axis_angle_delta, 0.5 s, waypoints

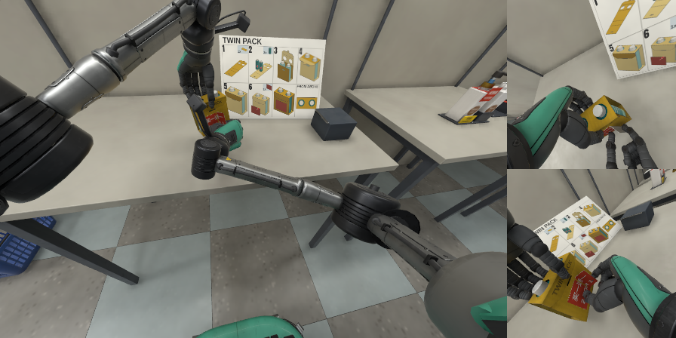R 664 -18 91, 88 32 -35, 34 -94 1, 9, tips 15 33 123, 15 70 125, 6 44 72, -10 41 63, -22 40 57. L 699 10 154, -13 -5 -99, -93 -35 13, 44, tips 16 -15 124, 21 -75 125, 4 -74 125, -12 -74 122, -28 -70 109. Base. Head -12 32. Camera 193 -18 375, 68 -17 -72, -19 -98 5

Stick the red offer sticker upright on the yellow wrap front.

right position: 0.0 -0.1 -0.1; rotation: 0.06 -0.26 -0.96 0.6; gripper: 1.0; thumb: 0.0 -0.6 0.2; index: 0.0 -0.3 0.1; middle: 0.0 0.0 0.2; ring: 0.0 0.0 0.2; little: 0.1 0.0 0.3
left position: 0.0 0.0 0.0; rotation: -0.51 0.80 0.31 0.2; gripper: 2.9; thumb: -0.1 -2.1 -0.4; index: 0.0 1.0 -0.2; middle: 0.0 0.9 -0.2; ring: 0.0 0.2 0.0; little: 0.0 0.0 0.0
base: 0.0 0.0 0.0
head: -0.2 0.1
